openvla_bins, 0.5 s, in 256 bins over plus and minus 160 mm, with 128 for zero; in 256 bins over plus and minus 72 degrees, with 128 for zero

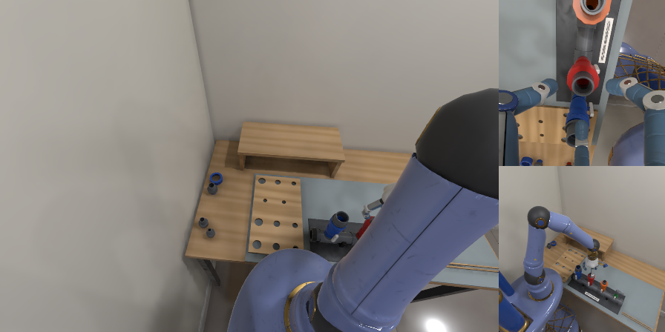R 397 149 649, 0 62 79, -50 68 -53, 65, tips 0 -40 147, 35 20 147, -35 20 147. Base. Camera 843, 0 -62 -79

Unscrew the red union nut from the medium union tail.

129 134 134 129 129 129 116 128 128 128 128 128 128 128 128 128 128 128 128
